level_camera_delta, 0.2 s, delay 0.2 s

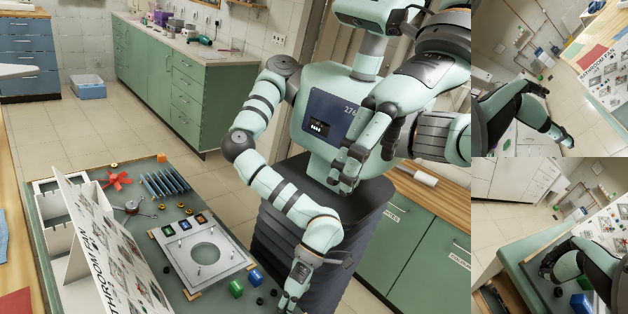R 214 635 433, 0 100 0, -63 0 -78, 7, tips 13 29 104, 18 49 106, 3 48 105. L 152 144 262, 0 100 0, 76 0 65, 81, tips 13 10 103, 18 -89 104, 3 -90 105. Base. Camera 1512, 7 51 86, 99 -14 0

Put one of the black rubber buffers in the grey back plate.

R452467514500500500493t501513496i499490496m501496498 L500500500500500500500 B500500500
